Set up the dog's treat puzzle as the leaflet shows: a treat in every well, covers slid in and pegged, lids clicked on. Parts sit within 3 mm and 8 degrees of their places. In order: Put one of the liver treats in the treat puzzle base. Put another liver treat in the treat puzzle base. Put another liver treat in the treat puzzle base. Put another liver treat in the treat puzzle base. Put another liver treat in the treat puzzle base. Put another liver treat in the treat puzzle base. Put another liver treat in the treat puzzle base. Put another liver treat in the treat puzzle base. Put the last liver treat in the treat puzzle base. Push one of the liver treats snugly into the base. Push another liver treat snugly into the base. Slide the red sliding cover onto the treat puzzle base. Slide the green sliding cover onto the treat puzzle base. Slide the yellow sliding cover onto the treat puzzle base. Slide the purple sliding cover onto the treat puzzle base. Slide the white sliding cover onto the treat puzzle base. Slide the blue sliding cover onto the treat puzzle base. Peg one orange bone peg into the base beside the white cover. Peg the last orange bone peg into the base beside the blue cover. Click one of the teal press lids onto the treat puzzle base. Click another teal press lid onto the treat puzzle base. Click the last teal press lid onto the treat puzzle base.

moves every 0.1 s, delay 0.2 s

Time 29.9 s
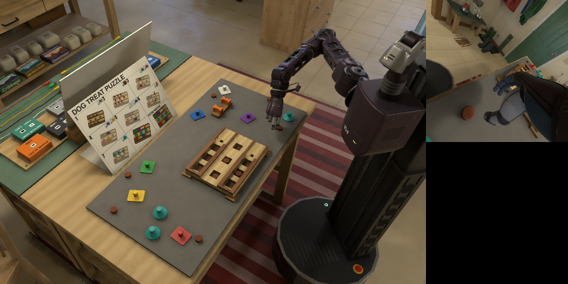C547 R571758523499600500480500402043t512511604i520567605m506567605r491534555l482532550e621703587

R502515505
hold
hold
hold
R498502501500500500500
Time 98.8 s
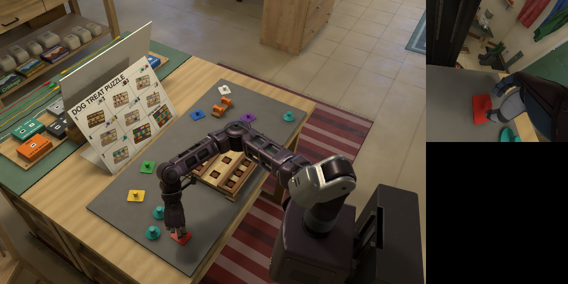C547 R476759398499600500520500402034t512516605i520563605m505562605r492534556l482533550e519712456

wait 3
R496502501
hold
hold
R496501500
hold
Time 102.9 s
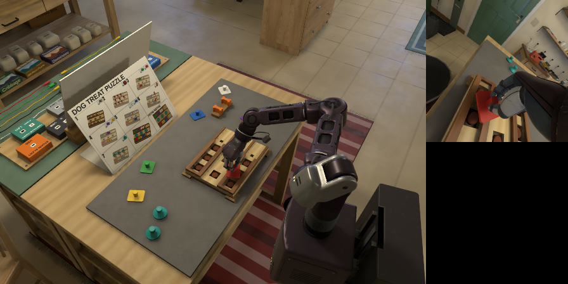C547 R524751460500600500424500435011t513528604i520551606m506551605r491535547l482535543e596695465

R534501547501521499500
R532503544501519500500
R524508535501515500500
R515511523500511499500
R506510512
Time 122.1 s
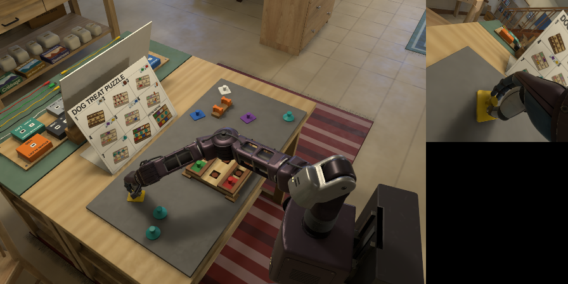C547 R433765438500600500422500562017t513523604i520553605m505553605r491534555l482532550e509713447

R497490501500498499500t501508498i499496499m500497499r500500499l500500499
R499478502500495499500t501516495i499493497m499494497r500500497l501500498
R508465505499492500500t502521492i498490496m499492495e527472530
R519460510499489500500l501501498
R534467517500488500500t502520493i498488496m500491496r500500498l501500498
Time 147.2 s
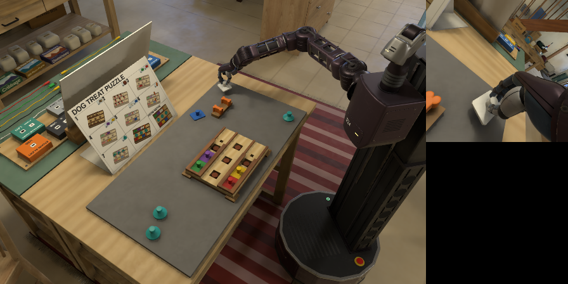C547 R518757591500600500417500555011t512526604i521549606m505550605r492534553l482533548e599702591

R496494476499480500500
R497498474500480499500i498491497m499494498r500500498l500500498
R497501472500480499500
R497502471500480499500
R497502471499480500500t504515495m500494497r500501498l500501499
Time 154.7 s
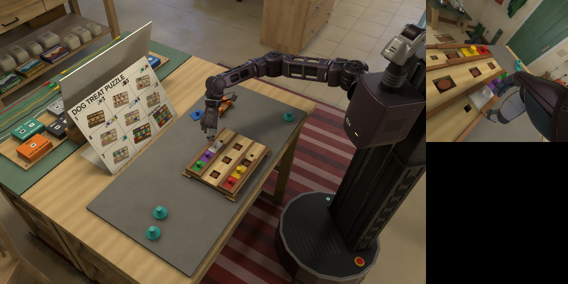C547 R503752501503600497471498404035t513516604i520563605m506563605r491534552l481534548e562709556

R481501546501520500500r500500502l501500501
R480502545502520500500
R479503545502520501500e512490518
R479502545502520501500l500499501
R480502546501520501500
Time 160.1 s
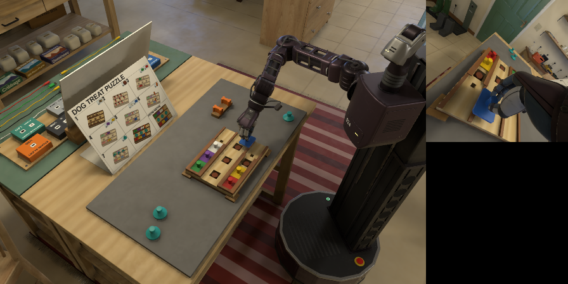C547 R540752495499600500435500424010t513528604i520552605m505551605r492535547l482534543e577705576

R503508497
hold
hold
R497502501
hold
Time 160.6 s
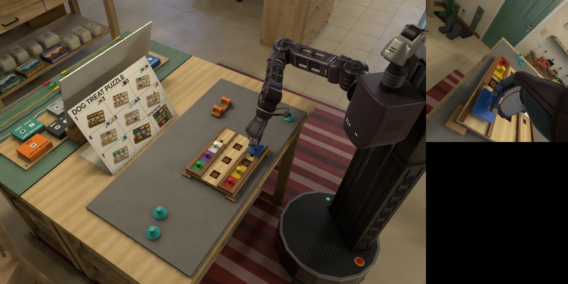C547 R546755489500600500439500421010t513528604i520552605m505551605r492535547l482534543e574707573

hold
hold
R500501500502501507500
R502501500504502514500
R502503500503502513500
R500506500
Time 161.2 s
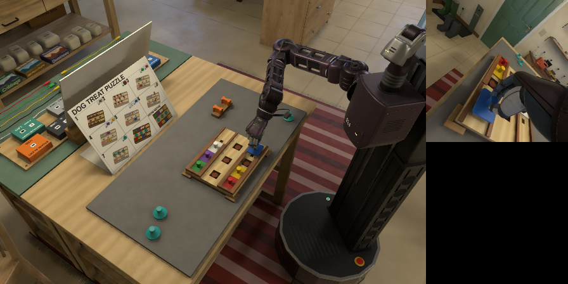C547 R546755489495600502438498421010t513528604i520552605m505551605r492535547l482534543e574707573

R499506499500500500500
R500505498499499497500
R498506499496499492500
R495508501493500489500
R494506502494500491500
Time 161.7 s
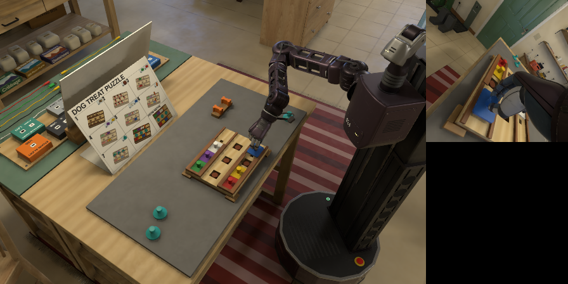C547 R547756488488599503438495422010t513528604i520552605m505551605r492535547l482534543e574709573

R495504500
hold
hold
hold
R494502495
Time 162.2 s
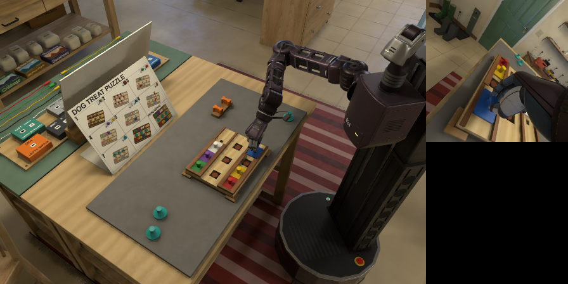C547 R546758488498600497437496422010t513528604i520552605m505551605r492535547l482534543e575709573

R489502489
R484501481
R483501478
R483501477
R485501479
R487501484
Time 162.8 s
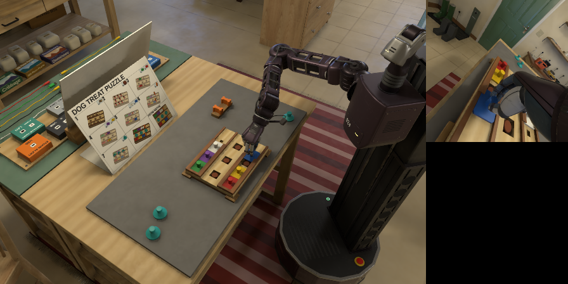C547 R541758481498600497437496422010t513528604i520552605m505551605r492535547l482534543e570710567

R490502489
R493502495
hold
hold
hold
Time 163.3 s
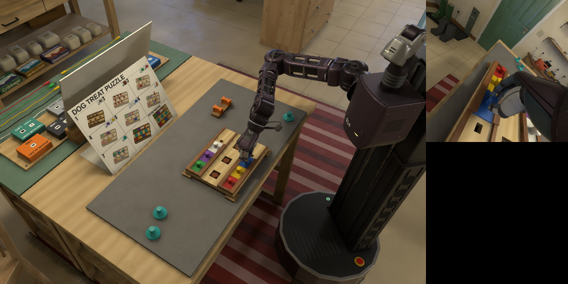C547 R537758474498600497437496422010t513528604i520552605m505551605r492535547l482534543e565711560

hold
Rt502514495i499492497m500493496r500501500l500501500
R498501501t501505499i499497499m500497499l500501500
Rt500499500i500501500m500501500r500499500l500499500
R498499501r500499500l500499500
R497493505500500499500t500498500i500503500m500503500
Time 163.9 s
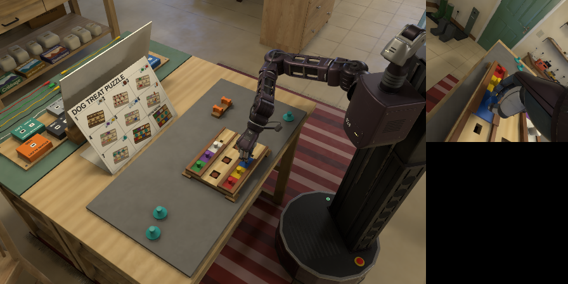C547 R536758474497600497437496422011t513528604i520552605m506551605r492536547l482535543e565711560

R494487512t500496500i500505500m500505500
R488486528500499499500t500493500i500507500m500507500r500499503l500500502
R483490543501498499500i500504500l500499502e517484527
R479495555501498499500r500499506l501499505e522484530
R479499556501498499500e523487528
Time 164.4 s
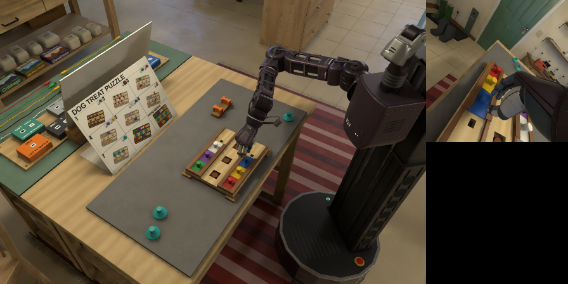C547 R535753478498600497437496422022t513523605i520558605m506557605r492535548l481534543e567708564

R478501557501498499500
R479501556501498499500r500500502
R478502557501498499500l500500501
R478502557501498500500l500500501
R478502557501498500500r500500501l500500502
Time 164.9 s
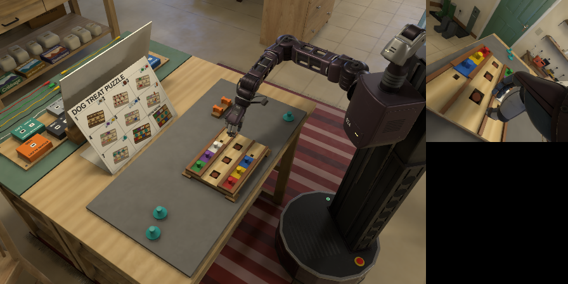C547 R526751504499600498440498420028t513519605i520559605m506560605r492533554l482533548e577704577

R479502556501498499500
R479503555501498499500
R479504556501498499500
R480507554501498500500e506496505
R481510550501498500500
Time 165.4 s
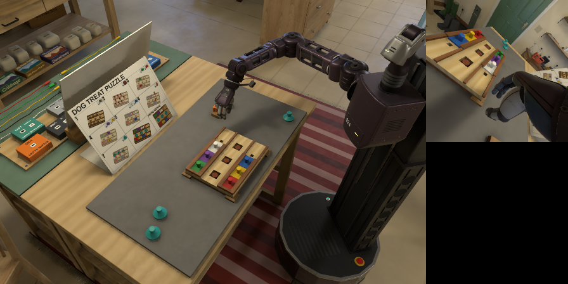C547 R516751531500600499442499418028t513519605i520559605m506560605r492533555l482533550e583704582

R484515538
R489518523501499500500
R493514511
R496507505
hold
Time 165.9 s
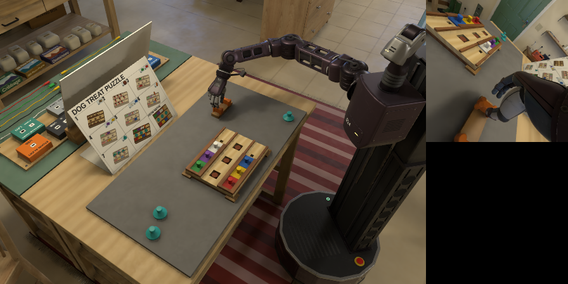C547 R510756551500600500445500417028t513519605i520559605m506560605r492533555l482533550e582706580

hold
hold
hold
R496502503
hold
hold
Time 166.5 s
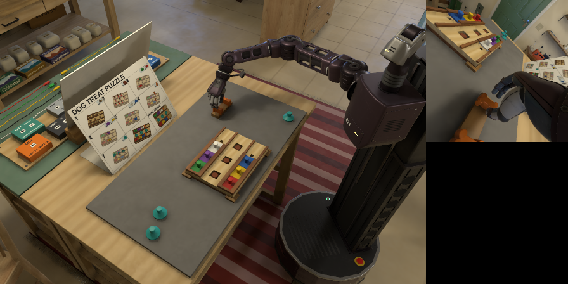C547 R509757552500600500445500417028t513519605i520559605m506560605r492533555l482533550e581706580

hold
R497507501
R497512501
R497516501
R497515502t500505500i500495500m500495500
R497512502
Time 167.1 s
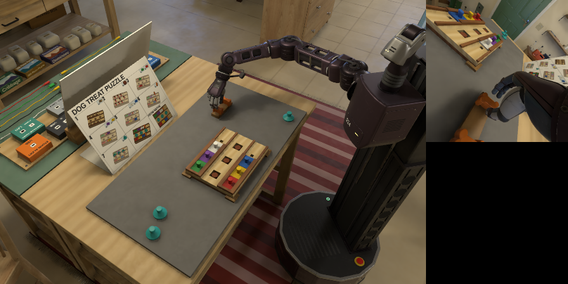C547 R509758552500600500445500417028t513519605i520559605m506560605r492533555l482533550e581707580

R497508501t500505500i500495500m500495500
Rt500505500i500495500m500495500
Ri500495500m500495500
Rt500504500i500495500m500495500
Rt500505500i500499500
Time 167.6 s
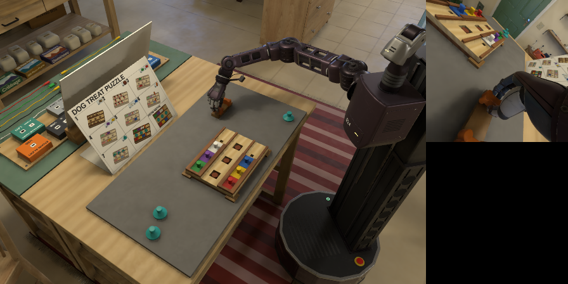C547 R509762551500600500445500417016t513525605i520553605m506554605r492533555l482533550e581708579

Rt500506498i499497499m500497499
R497501503t501514494i498493497m499494496r500500498l500500498
R497492502t502522490i498488495m499489494
R497481500t502522490r500500497l501500498
R498473492t502522491l501501498
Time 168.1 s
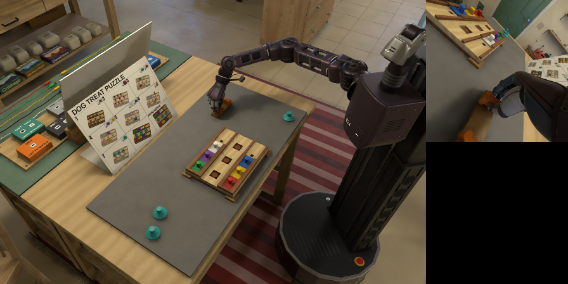C547 R509762551500600500445500417010t513528604i520550605m506550605r492533555l482533550e581708579

R499473482m499489495r500500498
R499479467r500500498l500500498
R500488455r500500498l500500498e499489501
R500496447e495491497
R501501445r500500498l500500498e492493494
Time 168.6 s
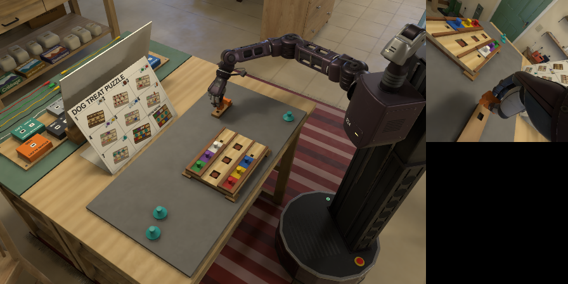C547 R510751544500600500445500417009t512529604i521550605m505550605r492533552l483534546e581704580

R502502444
R502502445
R501503449t503521491r500501499l500501499
R501507454
R500512468
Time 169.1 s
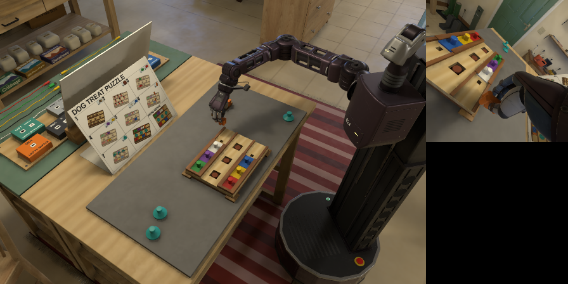C547 R512749518500600501445500417009t512529604i521549605m505550605r492533549l482534544e575703575

R499515482
R497512494r499501499l500501499
R497508499
R497505501
hold
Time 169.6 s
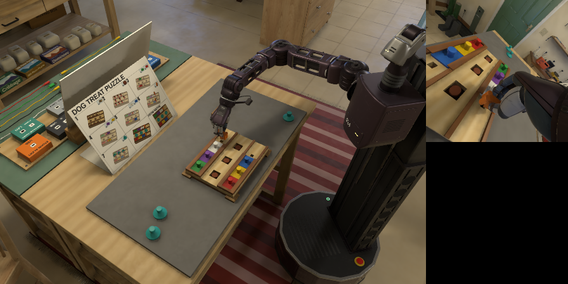C547 R513754503500600500445500417009t513529604i521550605m505550605r492534548l482535543e570705568

hold
hold
R497502500500501499500
R496503500500503499500
R496504500
R497506501
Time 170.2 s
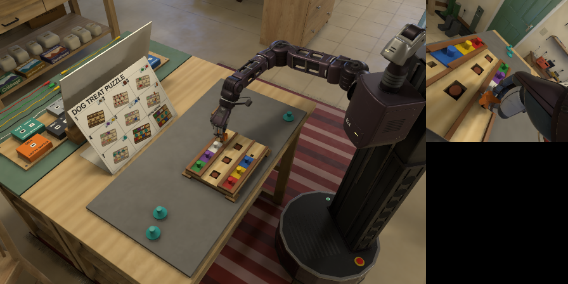C547 R512754503500600500444500417009t513529604i521550605m505550605r491535547l482536543e570706568

R497510501
R497513501500500500500
R497513501
R497512501e501497502
R497508501
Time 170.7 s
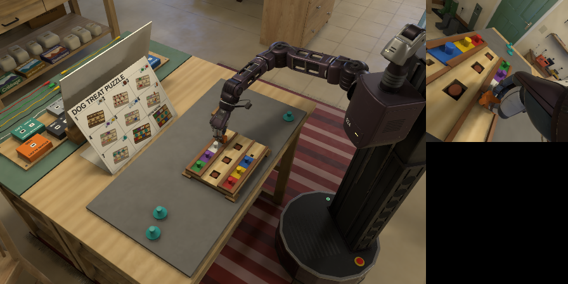C547 R512758502500600500442500418009t513529604i521550605m505550605r491535547l482536543e569707568

hold
hold
R497502502t502516494i498491497m500492496r500501500
Rt501506498i499497499m500497499
R497501502t500499500i500501500m500501500r500499500
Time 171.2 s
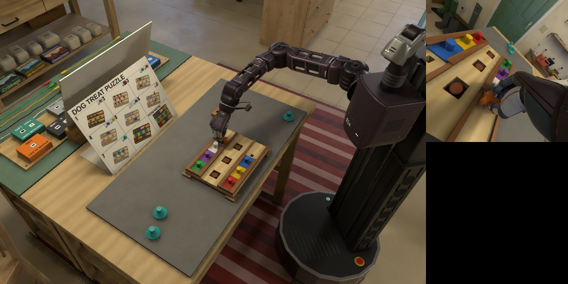C547 R512760502500600500442500418009t513529604i521549605m505550605r491535547l482536543e569707567

R498500502t500497500i500503500m499503500r500499500
R498491506t500496500i500505500m500505500
R498482512t500493500i500508500m500508500r500500503l500499503
R500480530t500495500m500506500r500499503
R502484547500499500500i500503500m500503500r500499506l501498505
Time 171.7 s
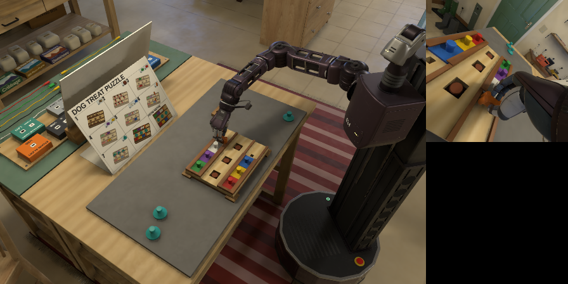C547 R512756504500600500442500418020t513523604i520555605m505556605r492535548l482535543e570706569

R504493559l500499502
R503499561l501498503
R503503562500499499500r500500502
R503503563
R504503564l500500501
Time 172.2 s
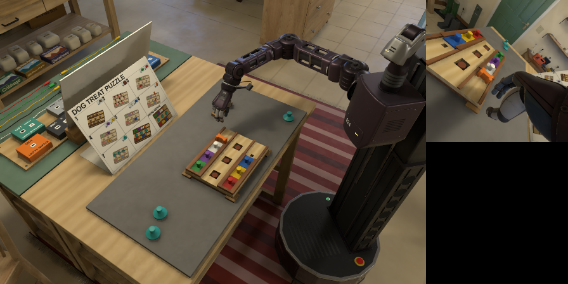C547 R514751527500600500443500418026t512520604i520558605m505559605r492533554l482533548e579704579

R505503565500499499500
R505505563e525492516
R504508559l500501501e522491513
R502514543e516496509
R499519527
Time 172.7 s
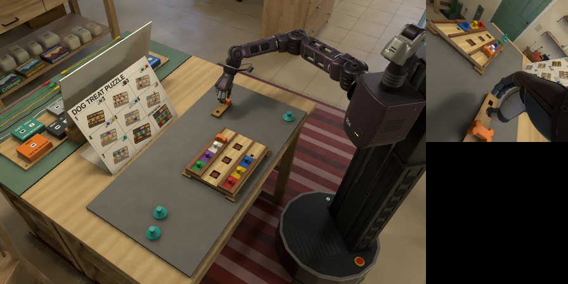C547 R518752557500600500444500417026t512520604i520558605m505559605r492533555l482532549e589703586

R498516513501499500500
hold
hold
hold
R497507503
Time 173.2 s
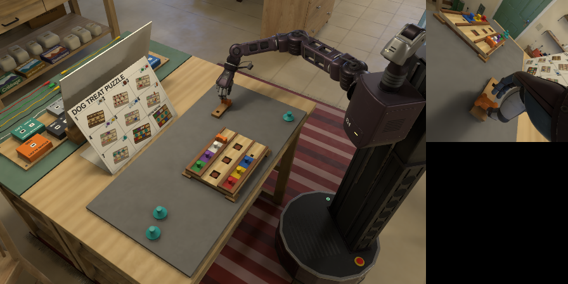C547 R519757566500600500445500416026t512520604i520558605m505559605r492533555l482533550e590704586

R497512503
R497515503
R497514502t500504500i500496500m500495500
R497512502
R497508502i500496500m500495500
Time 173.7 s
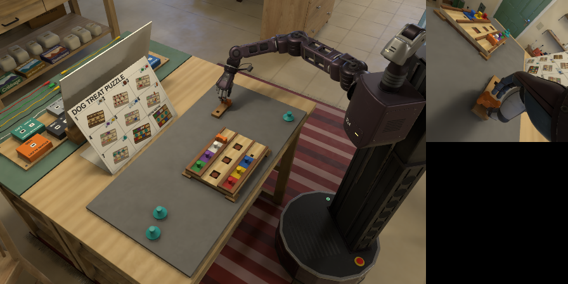C547 R519760566500600500445500416026t512520604i520558605m505559605r492533555l482533550e590705586

Rt500503500i499496500m500495500
Ri500496500m500495500
Rt500503501i500495500m500495500
Rt500503501i500495500m500500499
Rt500499500i499500500m500499500
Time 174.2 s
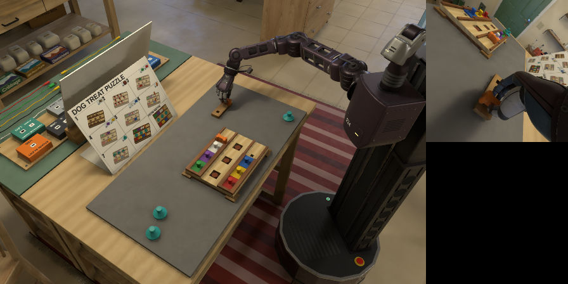C547 R519762566500600500445500417013t513525604i520552605m505551605r492533555l482533550e589706586

R498501503t501508497i499496498m500495498l500500499
R498492503t502517493i498492496m499490496r500500498l500500498
R498481501t502523491i498489496m499488495l501500498
R500474491r500500497l501500498
R504473479m500489495l501500498
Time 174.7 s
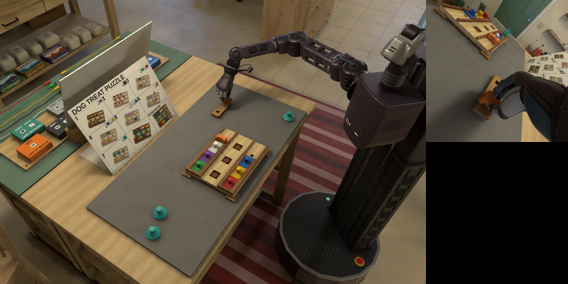C547 R519760566500600500445500416009t513527604i519550605m505549605r492533554l482533549e590705586

R507480464i499489496r500500498
R511489454r500500498l500500498
R513497448
R515500445i498490496r500500498l500500498
R516501444
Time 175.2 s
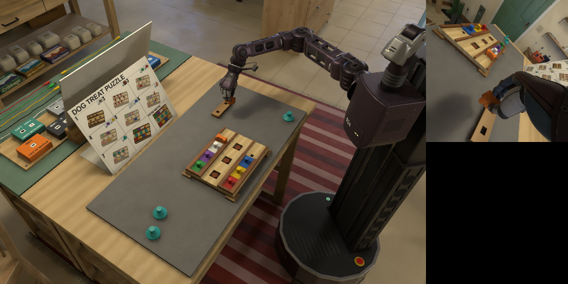C547 R523750551500600501445501417009t513528604i520549605m506549605r492533551l482533546e594702588

R517502442e497497499
R516502442m498489494r500501499l500501499e490495495
R514502443e485499491
R514502444e481501488
R514502445e477503484
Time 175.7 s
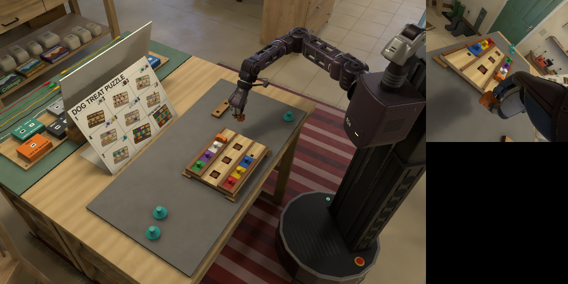C547 R532749523500600501445501417009t513528604i520549605m505549605r492534549l482534544e591701587

R514501446r500501499l500501499e473501479
R514503445e470504475
R513505447e469503472
R511507451e470507469
R507510466r499501499e478507475
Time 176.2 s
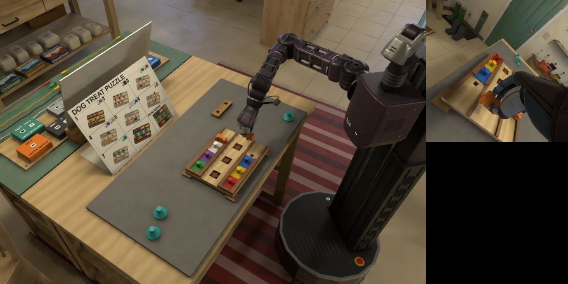C547 R540750496500600501445501416009t513528604i520549605m505549605r492535548l482535543e579703578

R503514481
R500512493
R499508499
hold
hold
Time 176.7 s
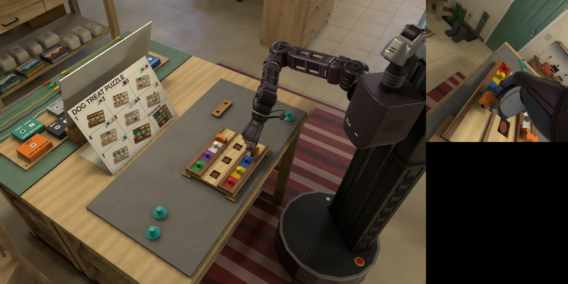C547 R543754483500600500445500417009t513528604i520549605m505549605r491536547l482535543e570707569

hold
R496502500501498500500
R495502499503496499500
R496504498503496499500
R497506499
R498510501
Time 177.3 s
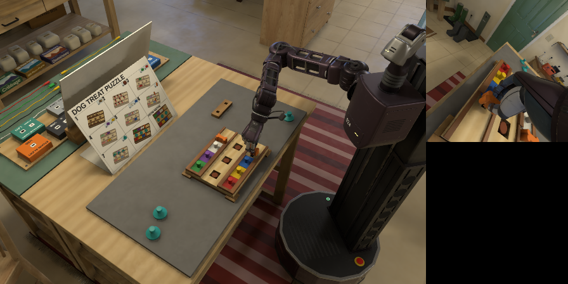C547 R542755483500600502447502415009t513528604i520549605m505549605r491536547l482535543e569707568

R498512501
R498512501t501521491m500490495
R498511501500500500500
R498508501
hold
